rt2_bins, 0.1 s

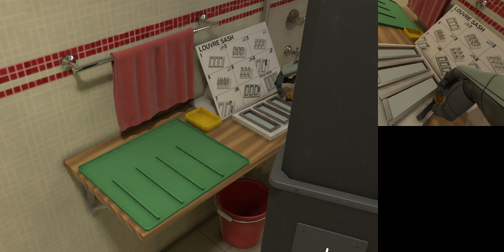R 721 215 51, 1 0 -100, 3 100 0, 31, tips 20 31 149, 30 81 150, 8 81 150, -13 48 79. Base. Camera -752 54 832, 77 32 -55, 38 -93 0

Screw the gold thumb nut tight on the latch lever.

0 128 128 128 127 128 132 186 128 128 128 128 128 128 128 128 128 128 128 128 128 128 128
